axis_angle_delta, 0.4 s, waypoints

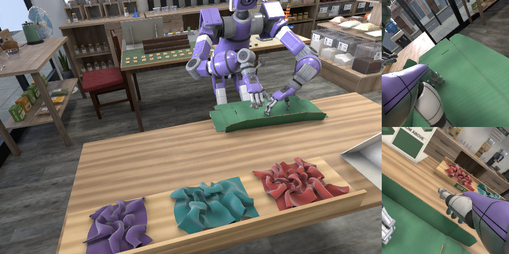R 611 -107 104, 0 0 -100, 100 -2 0, 0, tips 64 95 80, 23 80 105, 5 84 111, -13 78 106. L 555 46 15, 1 -2 -100, 0 100 -2, 96, tips 16 9 123, 21 -106 124, 4 -106 125, -13 -107 122. Base. Camera 1518 -514 658, -82 9 -57, 16 98 -7

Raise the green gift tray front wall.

right position: 0.1 0.0 -0.1; rotation: -0.10 0.99 0.07 0.1; gripper: 7.4; thumb: -3.2 -9.4 4.4; index: -0.2 2.2 2.1; middle: -0.1 1.8 1.3; ring: 0.0 2.1 1.5
left position: 0.1 0.4 -1.1; rotation: 0.94 0.24 0.22 2.4; gripper: 8.5; thumb: -0.1 0.0 0.0; index: 0.0 0.0 0.0; middle: -0.2 0.9 0.3
base: 0.0 0.0 0.0
